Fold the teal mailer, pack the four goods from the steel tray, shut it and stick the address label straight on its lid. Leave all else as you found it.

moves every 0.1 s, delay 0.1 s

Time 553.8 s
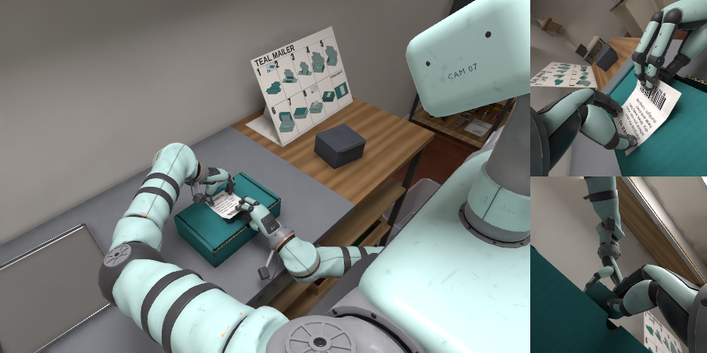C543 R484657387435539566475408530001t513532604i517545605m504545605e593663358 L470660400499600505430503428044t512489605i517432606m504432605e454607312

Rt500492500i500507500m499506500
Rt499492500
Rm500503501 Lt502499500
Rm500501501
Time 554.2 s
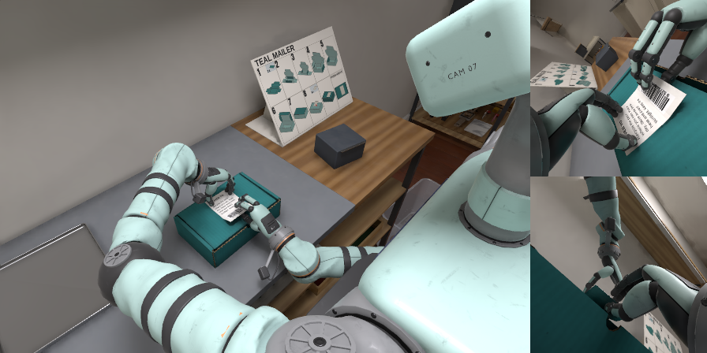C543 R484657387435539566475408530015t513523604i517552605m503551605e593663358 L470660400499600505430503428044t513489605i517432606m504432605e454607312

hold
Rt500500501
Lt502500500
R502498499t500501501
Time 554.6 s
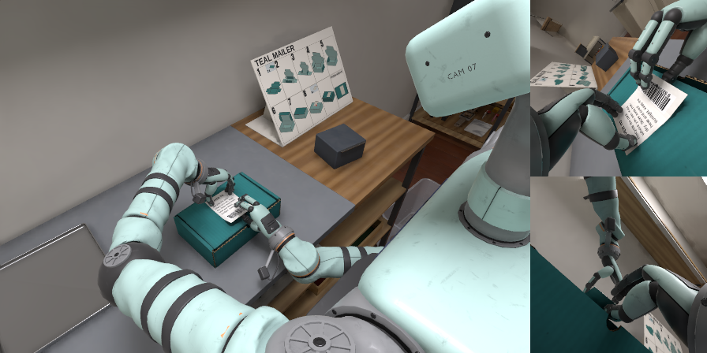C543 R484657387435539566475408530017t513522605i517552605m504552605e593663358 L470660400499600505430503428044t513489605i517432606m504432605e454607312

R504497496t500502500
R506497494
R507497494t499504499 Lt500499500
R508496493
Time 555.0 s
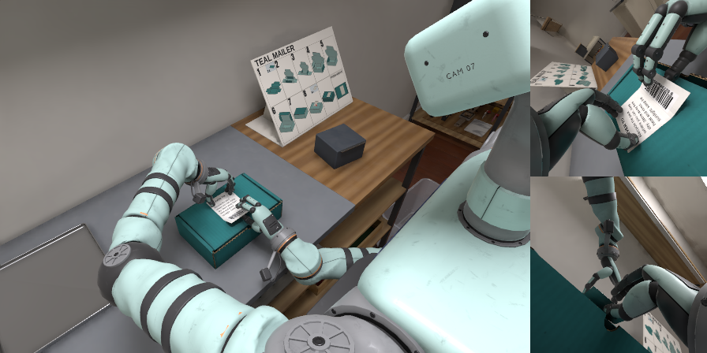C543 R485656386435539566475408530017t513522605i517552605m504552605e594663357 L470660400499600505430503428044t516488604i517432606m504432605e453607312

R508496493t499505499 Lt497500500
R509496493t499505499 Lt496501500
R509495493t499505499 Lt495502500
R509495493t499505499 Lt495502500
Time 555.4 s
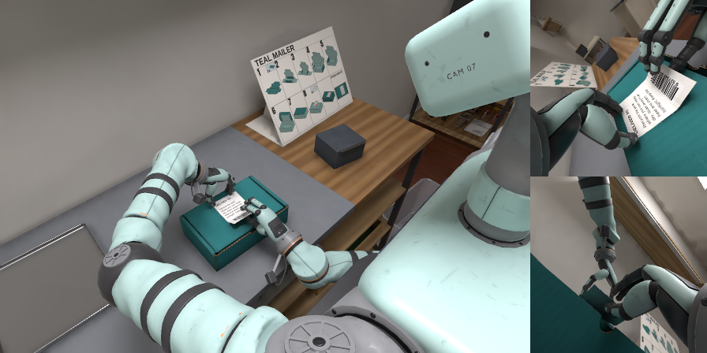C543 R489655383435539566475408530013t513526605i517552605m504552605e597663355 L470660400499600505431503428043t515488604i517432606m504432605e453607312

R509496494t499503499 L500501500t495502500
R508497495 L500502500i501501500
R507497497 Lt496502500
R507497498t500499500
